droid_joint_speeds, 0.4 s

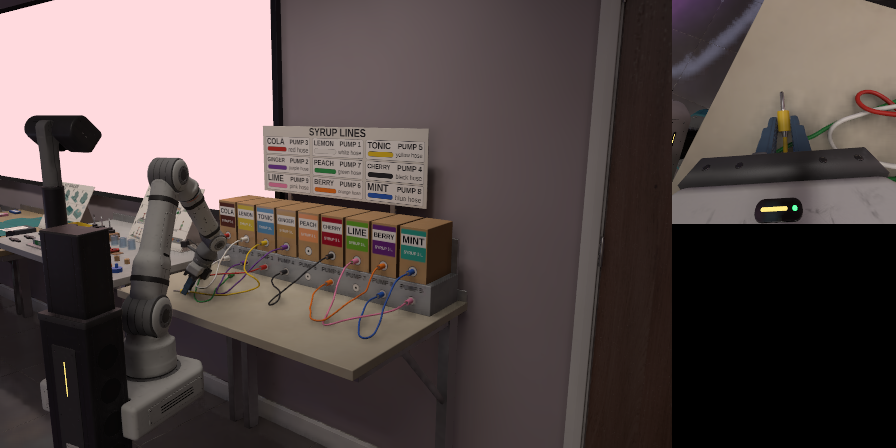R joints -12 18 121 42 51 -122, 453 204 16, -13 50 -86, 97 26 1, 18. Torso joints 340. Base. Camera -1031 -1123 639, 88 43 -20, 44 -90 0

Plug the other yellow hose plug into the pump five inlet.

[0.03, -0.09, 0.01, -0.03, 0.04, 0.09, 1.00, 0.000, 0.000, 0.000, 0.000]
